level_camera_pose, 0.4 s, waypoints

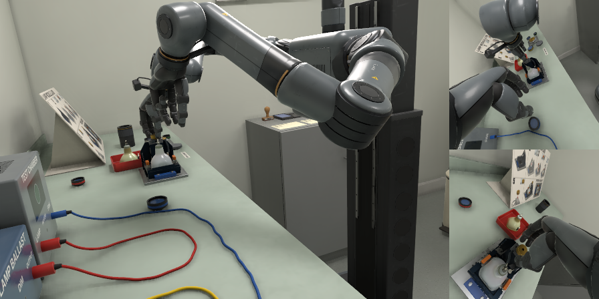R -233 203 1005, 0 100 -1, -60 1 80, 32, tips 17 22 123, 26 71 124, 6 70 124, -13 40 65. L -123 129 775, 0 100 0, 57 0 -82, 31, tips 16 -23 124, 26 -70 125, 6 -71 125, -13 -41 66. Base. Camera 322, -3 26 96, 99 10 0
R442551501500600499440501580032t500500500i500500500m500500500r500500500 L469532444500600500557500418031t500500500i500500500m500500500r500500500 B500500500

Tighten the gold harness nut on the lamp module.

R442551501501600500400501503032t500499500i499499500r500500502
